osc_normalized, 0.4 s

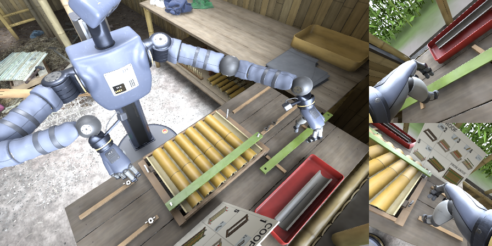R 454 -139 899, -1 12 -99, 100 7 0, 49, tips 15 15 125, 24 79 125, 6 79 125, -10 40 66, -21 39 60. L 697 540 838, 0 0 -100, -100 -7 0, 43, tips 15 -18 124, 24 -76 126, 6 -76 125, -10 -41 66, -22 -39 60. Base. Camera 840 -104 1552, -55 29 -79, 54 84 -7

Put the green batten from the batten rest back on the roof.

[0.000, 0.000, 0.000, 0.000, 0.000, 0.000, -0.03, 0.000, 0.000, 0.000, 0.000, 0.000, 0.000, 0.000, 0.000, 0.000, 0.000, 0.000, 0.000, 0.000, 0.000, 0.000, -0.001, 0.007, -0.185, 0.001, 0.000, -0.011, 0.16, 0.001, 0.016, 0.000, -0.001, -0.006, 0.000, 0.006, -0.001, 0.000, 0.000, 0.000, 0.000, 0.000, 0.000, 0.000, 0.000, 0.000, 0.000]
